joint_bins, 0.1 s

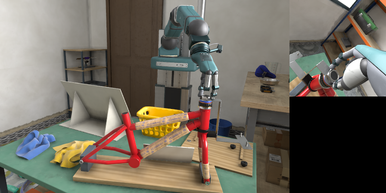R joints -26 63 46 34 0, 756 351 1068, 0 0 -100, 90 43 0, 8, tips 1 29 125, 30 61 126, 6 44 70. Torso joints 757. Base. Camera 1446 431 1234, -89 -39 -26, -40 91 2

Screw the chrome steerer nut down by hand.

128 128 128 128 128 0 130 128 128 127 128 128 128 128 128 128 128 128 128
